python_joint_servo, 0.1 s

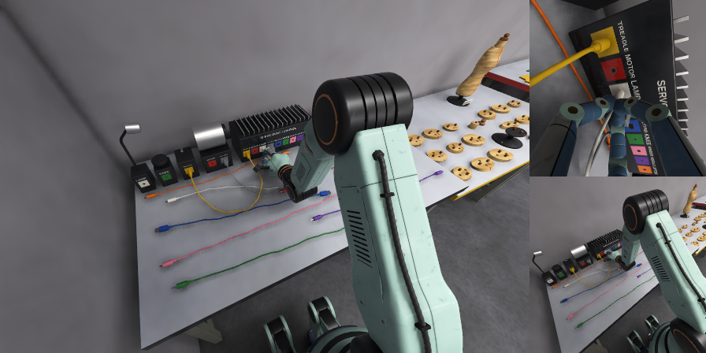R joints 8 33 121 -13 -61 51, 615 -49 49, 97 5 -24, 20 -71 67, 0, tips 0 -11 147, 2 0 143, -8 4 148. Torso joints 165. Base. Camera 52 181 593, 62 -24 -75, -37 -93 0
arm.servo_j([0.144, 0.576, 2.108, -0.219, -1.071, 0.891])
arm.gripper.move(0.000)
arm.move_thumb(0.000, -0.011, 0.147)
arm.move_index(0.002, 0.000, 0.143)
arm.move_middle(-0.008, 0.004, 0.148)
torso.move(0.165)
base.move(0.000, 0.000, 0.000)

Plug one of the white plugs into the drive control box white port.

arm.servo_j([0.144, 0.582, 2.107, -0.222, -1.079, 0.891])
arm.gripper.move(0.001)
arm.move_thumb(0.000, -0.002, 0.143)
arm.move_index(0.016, 0.008, 0.151)
arm.move_middle(-0.002, -0.007, 0.143)
